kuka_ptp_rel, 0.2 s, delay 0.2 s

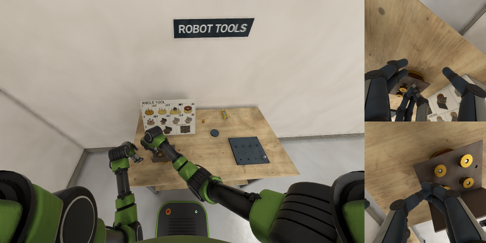R joints -44 26 73 21 -71 140, 478 205 90, -1 -10 -100, -15 -98 10, 0, tips 0 2 142, 12 1 145, -12 1 145. L joints 19 -13 119 4 -64 -164, 447 302 95, 13 -22 -97, 86 50 0, 69, tips 0 44 145, 12 -42 146, -12 -42 147. Torso joints 707. Base. Head 0 52. Camera 109 2 887, 62 0 -78, 0 -100 0

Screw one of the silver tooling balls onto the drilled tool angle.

R: PTP_REL {A1 -0.01, A2 0.06, A3 0.08, A4 -0.02, A5 -0.12, A6 0.06}
R: SET_thumb({thumb_x 0.0, thumb_y 2.3, thumb_z 0.0})
R: SET_index({index_x 0.0, index_y -1.9, index_z -0.9})
R: SET_middle({middle_x 0.0, middle_y -1.9, middle_z -0.9})
